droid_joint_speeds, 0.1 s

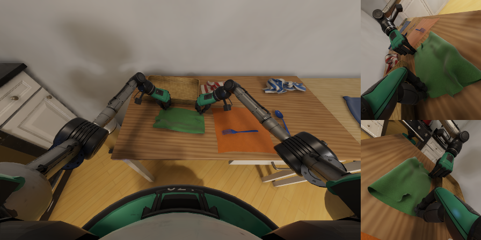R joints 41 26 -39 68 76 -69 -68, 533 -119 837, 6 3 -100, 14 99 4, 0, tips 14 42 125, 24 46 124, 7 48 126, -10 40 66, -22 39 59. L joints 49 13 -33 49 69 -75 -87, 569 89 837, 12 -3 -99, 7 100 -3, 0, tips 15 -37 126, 25 -49 125, 7 -50 127, -10 -40 66, -21 -39 59. Torso joints 330. Base. Head 0 52. Camera 94 0 1376, 58 0 -81, 0 -100 0

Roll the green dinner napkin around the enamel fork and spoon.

[-0.01, 0.06, 0.02, 0.14, 0.00, -0.04, 0.09, 1.00, -0.001, 0.040, -0.036, -0.004, -0.011, -0.014, 0.001, -0.018, -0.019, 0.000, 0.000, 0.000, 0.001, 0.000, -0.013, -0.02, 0.03, 0.00, 0.15, -0.01, -0.04, 0.10, 1.00, 0.018, -0.087, -0.071, -0.012, 0.045, -0.031, -0.005, 0.045, -0.042, 0.000, 0.000, 0.000, 0.000, 0.000, 0.000, 0.001, 0.000, 0.000, 0.00, 0.00, 0.00]
